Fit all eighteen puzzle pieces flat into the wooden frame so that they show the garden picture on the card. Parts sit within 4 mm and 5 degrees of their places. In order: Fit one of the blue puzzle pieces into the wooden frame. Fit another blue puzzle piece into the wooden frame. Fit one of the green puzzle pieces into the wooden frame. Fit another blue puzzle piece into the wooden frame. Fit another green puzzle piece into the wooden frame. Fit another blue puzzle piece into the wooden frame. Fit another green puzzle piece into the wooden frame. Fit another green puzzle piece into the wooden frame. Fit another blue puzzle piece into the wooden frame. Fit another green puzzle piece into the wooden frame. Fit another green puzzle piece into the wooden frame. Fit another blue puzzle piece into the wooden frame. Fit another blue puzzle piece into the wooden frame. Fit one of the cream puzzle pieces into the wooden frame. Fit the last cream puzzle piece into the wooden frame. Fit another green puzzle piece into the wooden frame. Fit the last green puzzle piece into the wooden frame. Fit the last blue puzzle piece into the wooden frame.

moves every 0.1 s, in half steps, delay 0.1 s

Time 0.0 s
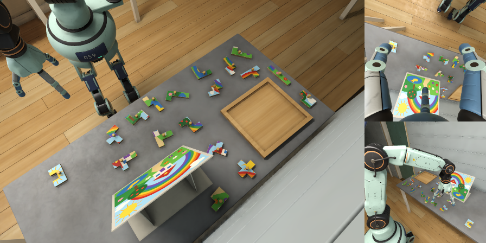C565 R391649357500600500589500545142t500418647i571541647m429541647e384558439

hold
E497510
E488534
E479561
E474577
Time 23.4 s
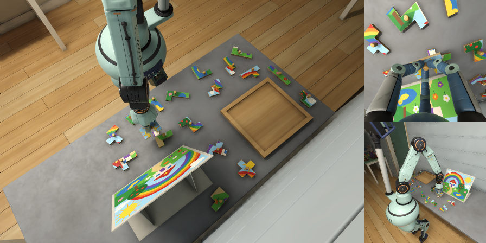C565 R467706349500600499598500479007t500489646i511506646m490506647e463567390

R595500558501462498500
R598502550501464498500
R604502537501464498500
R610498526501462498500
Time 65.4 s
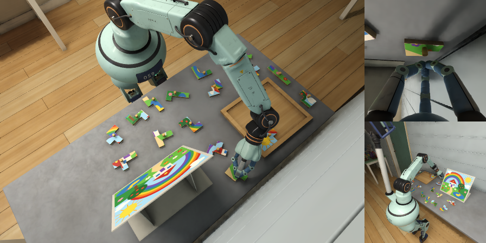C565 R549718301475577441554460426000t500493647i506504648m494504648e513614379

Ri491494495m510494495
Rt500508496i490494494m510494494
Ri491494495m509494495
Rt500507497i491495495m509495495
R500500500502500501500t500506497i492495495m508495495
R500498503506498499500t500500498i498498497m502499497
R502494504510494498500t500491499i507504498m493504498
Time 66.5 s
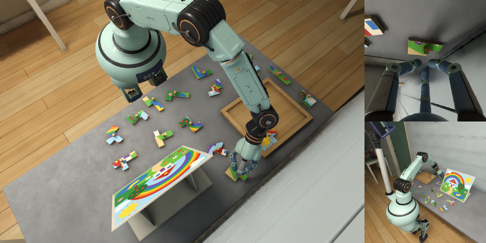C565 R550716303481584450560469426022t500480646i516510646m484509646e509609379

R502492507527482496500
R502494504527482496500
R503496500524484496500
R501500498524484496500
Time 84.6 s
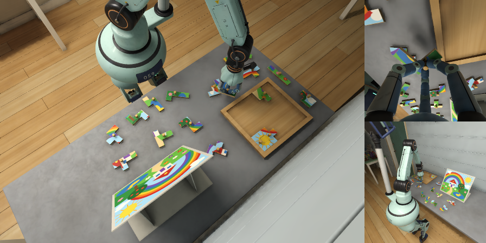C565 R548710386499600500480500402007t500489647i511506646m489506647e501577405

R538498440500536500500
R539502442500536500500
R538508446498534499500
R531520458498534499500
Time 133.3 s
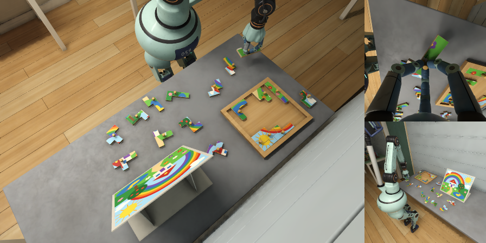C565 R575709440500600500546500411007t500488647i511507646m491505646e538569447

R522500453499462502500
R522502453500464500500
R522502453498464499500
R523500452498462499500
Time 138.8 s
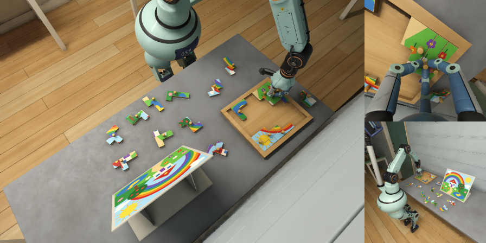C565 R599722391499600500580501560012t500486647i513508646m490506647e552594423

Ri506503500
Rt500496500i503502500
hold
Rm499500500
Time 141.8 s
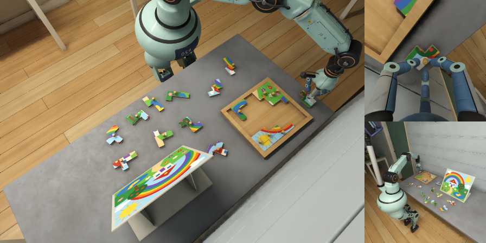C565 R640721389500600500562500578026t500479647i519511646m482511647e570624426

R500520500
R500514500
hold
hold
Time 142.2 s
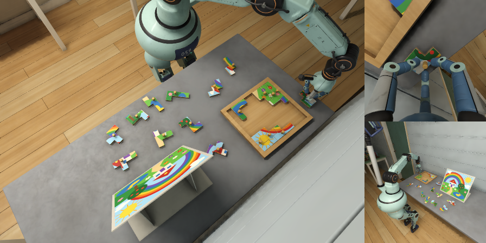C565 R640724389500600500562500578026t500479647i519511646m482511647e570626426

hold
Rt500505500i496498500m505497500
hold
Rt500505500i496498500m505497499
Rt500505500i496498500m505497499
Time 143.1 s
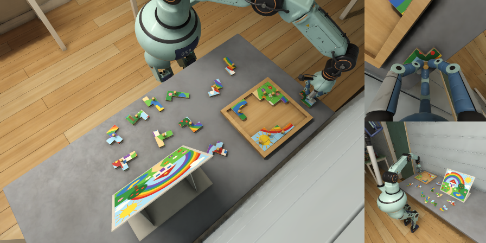C565 R640724389500600500562500578009t500489648i512507647m490506648e570626426

R500502500t500504497i494497497m507496496
Rt500505496i493496495m508495495
Ri493496496m507496496
hold
Rt500505498
hold
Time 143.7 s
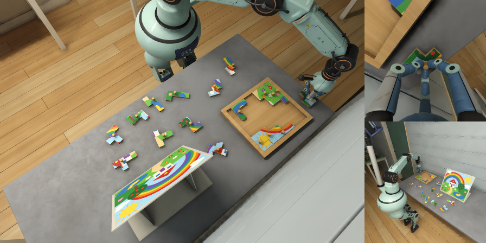C565 R640724389500600500562500578007t500489646i511507646m490505647e570626426

hold
R500496500
R500490500
R500482500498502499500
R500476500498504499500
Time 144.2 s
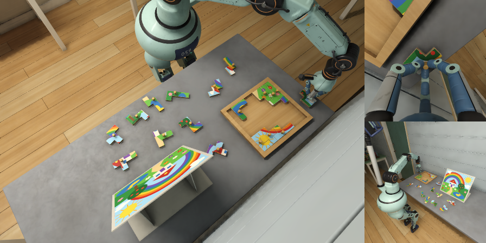C565 R640722389500600500563500578007t500489646i511507646m490505647e570624426

R498466499500510500500
R495458496502518501500
R483456489500526500500
R468462479500532500500
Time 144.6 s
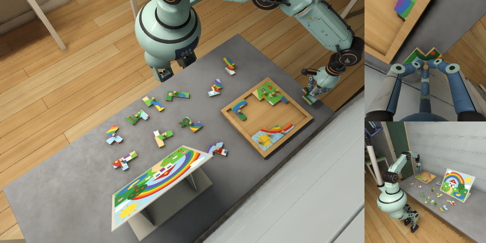C565 R639714388500600500572500569007t500489646i511507646m490505647e568618426

R451474471500536500500
R442488467502536501500
R440494463502536501500
R440496463500536500500
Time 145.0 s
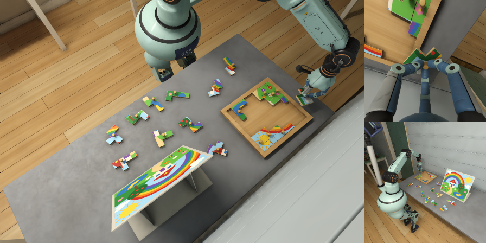C565 R627710381500600500588500547007t500489646i511507646m490505647e561609423

R436500462500536500500
R436500462500536500500
R439498461500534500500
R439498461499536502500
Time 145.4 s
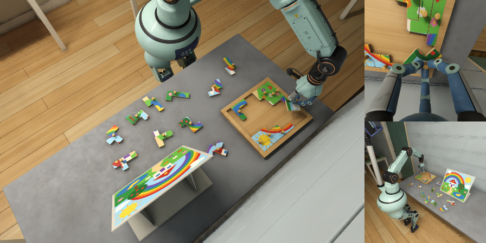C565 R613710372501600500598499522007t500489646i511507646m490505647e554602418

R440496463499536502500
R440496463502536501500
R438498463500536500500
R435502463500536500500
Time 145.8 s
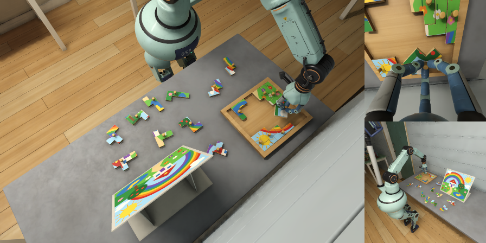C565 R600710364500600500600500494007t500489646i511507646m490505647e547598414

R436502464500534500500
R436502464499536502500
R438500463500536503500
R440500463502536501500
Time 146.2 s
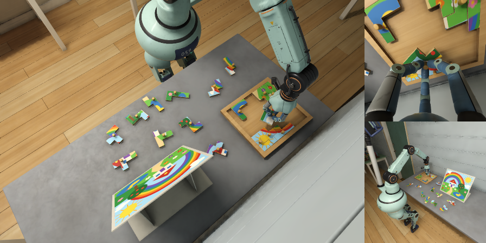C565 R586710356500600500594500467007t500489646i511507646m490505647e541596410

R445504463500536500500
R449510467500534500500
R463522478499530502500
R479532488499528502500
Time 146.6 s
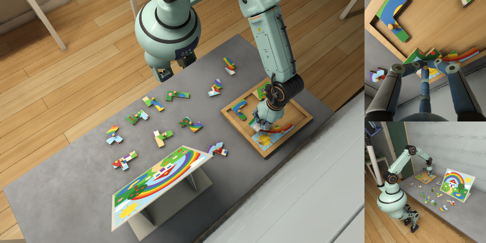C565 R575712349500600500583500444007t500489646i511507646m490505647e536597406

R491532495500518500500
R497528500500510500500
R500518500
R500510500
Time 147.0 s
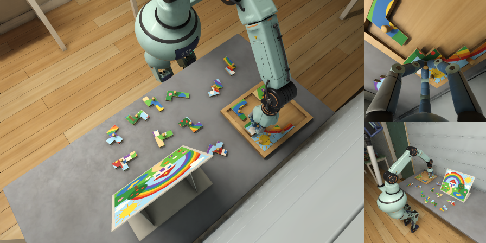C565 R574718349500600500577500436007t500489646i511507646m490505647e537600404

R500504500
hold
Ri495496497
hold
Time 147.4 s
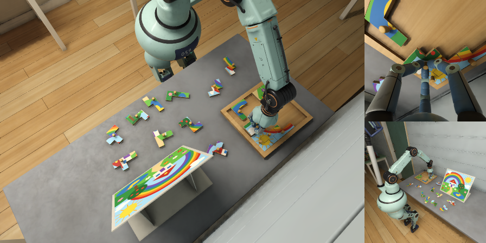C565 R574719349500600500577500436007t500489646i512507646m490505647e537600404

hold
R500502500
R500504500500498500500
R502506501
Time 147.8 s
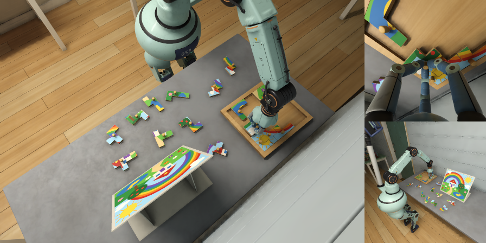C565 R574719349500600500577500437007t500489646i512506646m491505646e537601404

R502508501
R500510500
R500508500
R500504500
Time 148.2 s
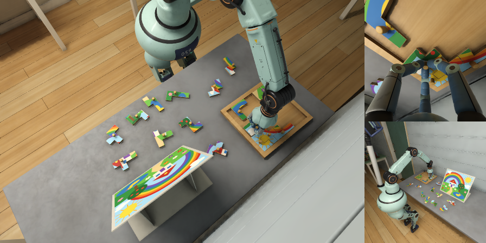C565 R574721349500600500578500437007t500489646i512506646m491505646e538602404

hold
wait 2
R500502497500502500500
R499502494
R498504496500502500500
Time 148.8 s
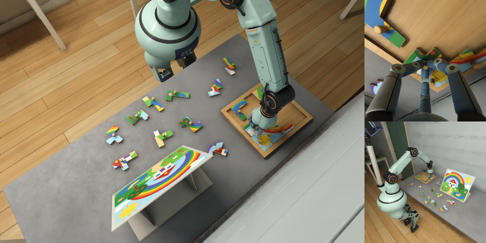C565 R574722348500600500577500436007t500489646i512506646m491505646e538602403

R498504499
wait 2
Rt500504498i496498498m505497497
Rt500501499i499499499m501499499
Rt500499500i501501500m499501500
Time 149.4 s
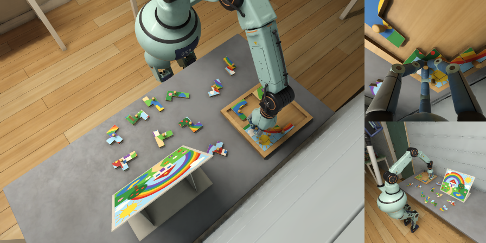C565 R574722348500600500577500436009t500488646i512507646m490505647e538603403

Rt500496500i503502500m497502500
Rt500494500i505503500m494503500
Rt500492500i507504500m492505500
Ri503502500m494504500
Rm497502500
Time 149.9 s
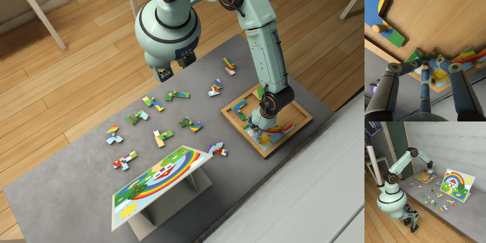C565 R574722348500600500577500436023t500481646i518510646m484509646e538603403

hold
hold
R500494500
R500484500
R499468502
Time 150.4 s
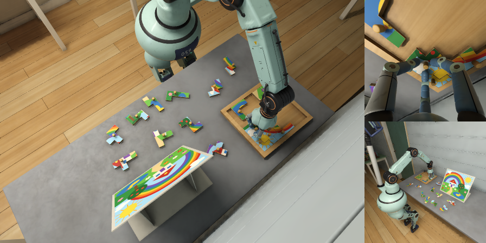C565 R574721348500600500577500436025t500479646i518510646m482510646e537602404

R499456507
R497456533500494500500
R491464559500486500500
R488480580500482500500
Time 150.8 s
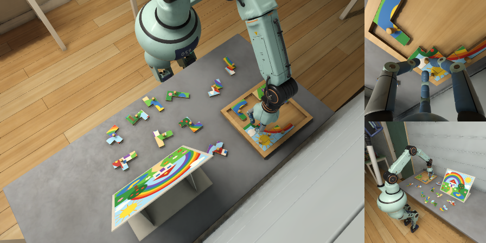C565 R573713353500600499579500438025t500479646i518510646m482510646e535592409

R483494594502478501500
R481500597502478501500
R483498599500478500500
R483498599500476500500
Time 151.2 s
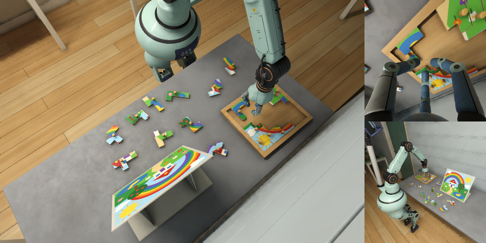C565 R569711373500600499588500452025t500479646i518510646m482510646e533581420

R481498600502476501500
R483500602502478501500
R486500601502478501500
R484500600503476500500
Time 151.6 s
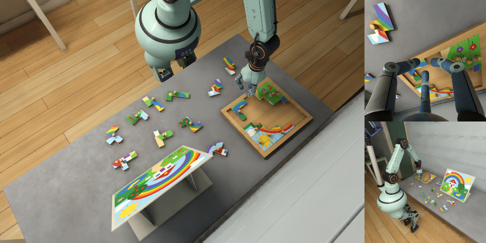C565 R566711396500600498595500468025t500479646i518510646m482510646e532573429

R483500602503476500500
R481500600502478501500
R481502600502478501500
R485504593501476498500
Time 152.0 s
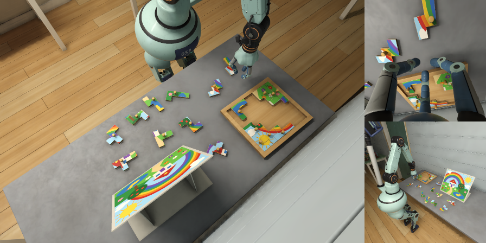C565 R562711418500600499599500485025t500479646i518510646m482510646e531568439

R489508581501478498500
R492522558502482501500
R495534532502488501500
R499532514502494501500
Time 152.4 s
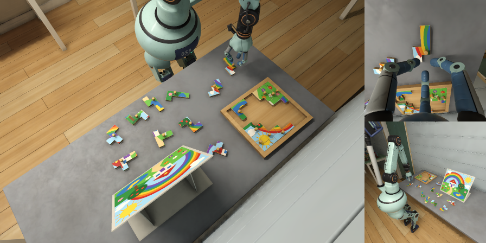C565 R559714433500600499600500501025t500479646i518510646m482510646e535569442

R498522506
R499510502501500498500
hold
R500500500
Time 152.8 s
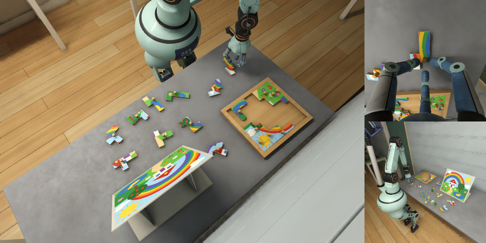C565 R559718434500600500600500502025t500479646i518510646m482510646e538571441

hold
R500502500
R496508499
R494516498
R497522498
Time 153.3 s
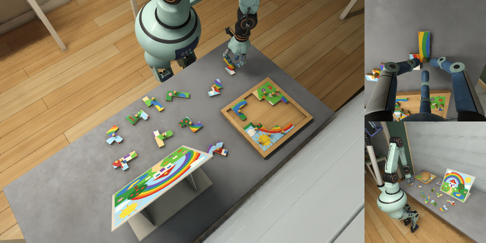C565 R559719434500600500600500502025t500479646i518510646m482510646e539572439

R500524497
R501518498
R500512500
hold
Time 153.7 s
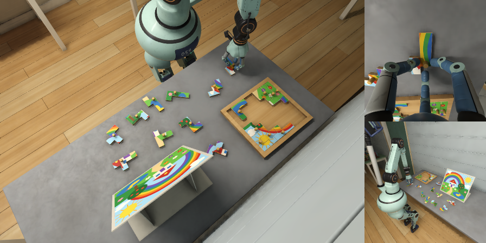C565 R558724434500600500600500502025t500479646i518510646m482510646e542576437

hold
hold
Rt500505500i497498500m504498500
hold
Rt500505500i497498500m504498500
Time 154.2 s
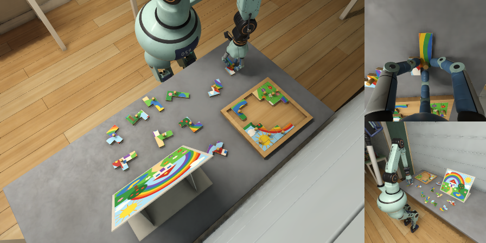C565 R558724434500600500600500502022t500482646i517510646m484510647e542576437

Rt500505500i497498500m504497500
Rt500505500i497498500m504497500
Rt500505500i496498500m504497500
Rt500505500i496498500m505498500
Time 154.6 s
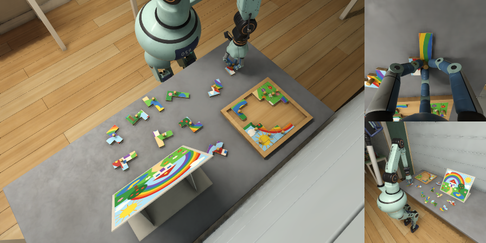C565 R558724434500600500600500502011t500488647i513508646m488507647e542576437

Rt500499500i500501500m505498500
Rt500502499i497498499m503498498
Rt500506497i493496496m507496495
Rt500505498i494496497m504498497
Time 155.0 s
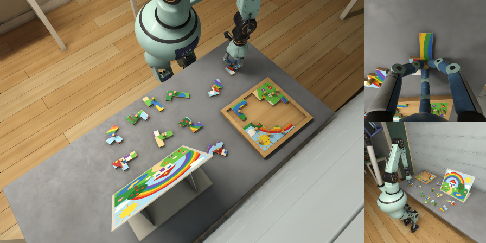C565 R558724434500600500600500502009t500489647i513507647m490505647e542576437

Ri495497497
hold
R502498501
R502494501
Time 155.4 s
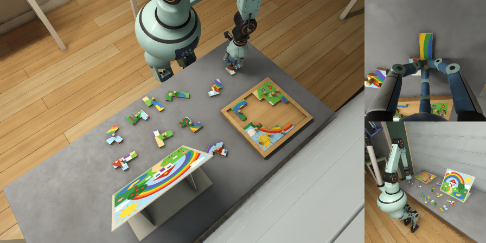C565 R558724434500600500600500502008t500489647i512507646m490506646e542576438

R500486500i495496497m504497497
R499476502500498500500t500504498
R500466500500492500500
R501456496500486500500
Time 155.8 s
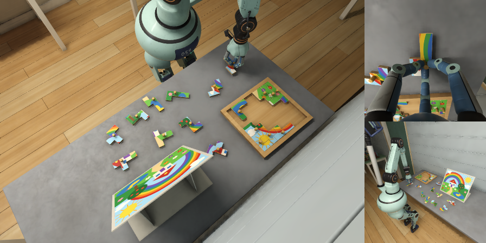C565 R558720434501600499600500504008t500489647i512507646m490505646e538572440

R508456486502478501500m505497498
R523462468502468501500t500505498
R539472452500464500500i494496497
R547486441500462500500t500505497m506497497
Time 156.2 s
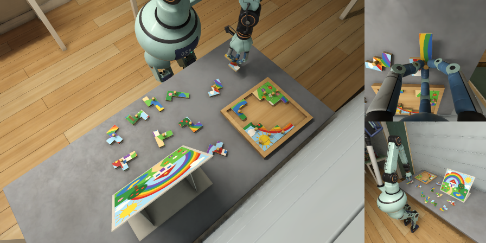C565 R562711429500600500597500523007t500489647i512507646m490505646e532568441

R548496436499462502500
R548500433499462502500i494495497
R547500432498462499500
R549500432498462499500
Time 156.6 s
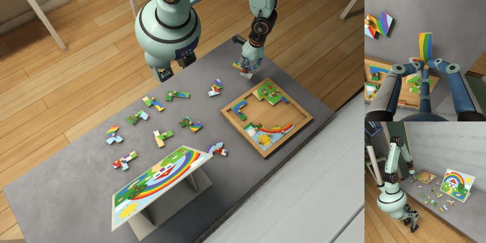C565 R573710415500600500587500549007t500489646i512507646m491505646e536572436

R551500433498462499500
R552500434500462500500
R548500436500462500500
R548502433498462499500
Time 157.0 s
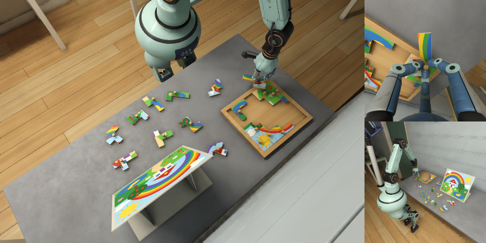C565 R583710400500600501569500572007t500489646i512506646m491505646e541579430

R548502433498462499500
R550498435498464499500
R551498436498464499500
R550500435498462499500
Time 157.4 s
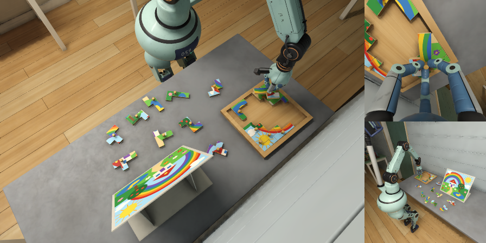C565 R595710386500600500546500589007t500489646i512506646m491505646e546588423

R548500433498462499500
R548498433498464499500
R548498436498464499500
R546500439498462499500
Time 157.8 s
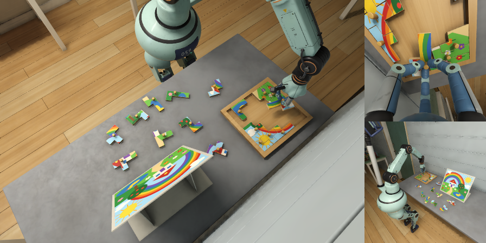C565 R605709371500600500519500598007t500489646i512506646m491505646e551600417

R538512449500464500500
R529528464500470500500
R519534479498476499500
R509534492498486499500t501505498i493496496m504496497
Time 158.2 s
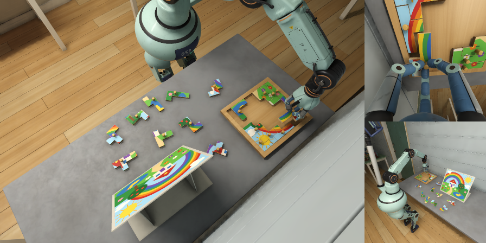C565 R613713362500600501494499600007t500489646i512506646m491505646e555613412

R500526500498494499500
R499518502
R502508501
R502504501
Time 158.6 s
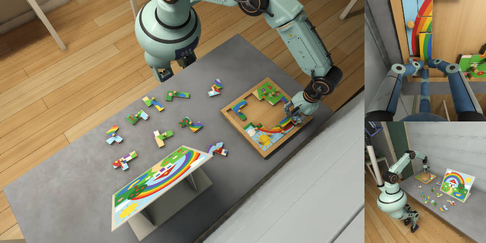C565 R613718361500600500489500599007t500489646i512506646m490505646e556615412

hold
hold
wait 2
R498502499499500502500
R498506499
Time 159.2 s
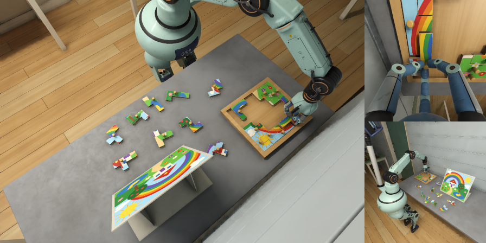C565 R613719361500600500489500599007t500489646i512506646m490505646e556615412

R500510500
R500510500t501506497m505498498
R500510500
R500508500
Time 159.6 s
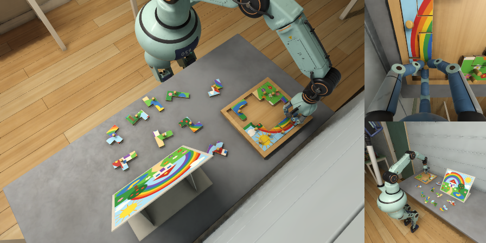C565 R613721361500600499489500599007t500489646i512507646m490505646e556616412

hold
hold
hold
R498500499500502500500
R500502497500504500500
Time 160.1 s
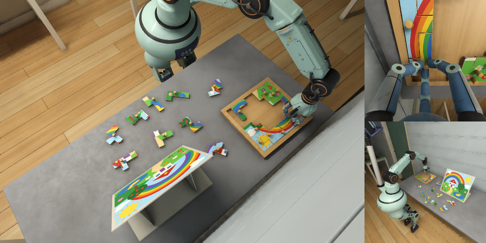C565 R613721361500600499490501599007t500489646i512507646m490505646e556617412

R500504497
R501504498
R500502500
hold
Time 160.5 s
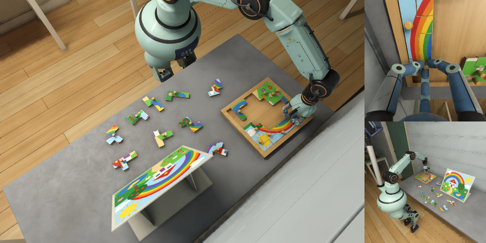C565 R613722361500600500491500600007t500490646i512507646m490505646e556617411

hold
hold
R501500498500502500500
hold
R501500498
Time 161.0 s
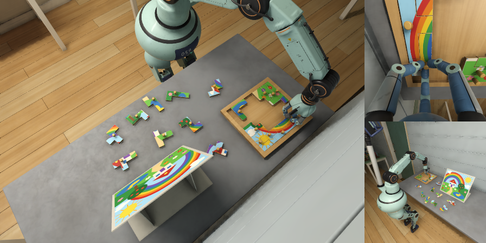C565 R613722361500600499492501600007t500490646i512507646m490505646e556618411

hold
hold
Rt501505498i495496497m504497498
Rt500502499i498498499m502499499
Rt500499500i501500500m499500500
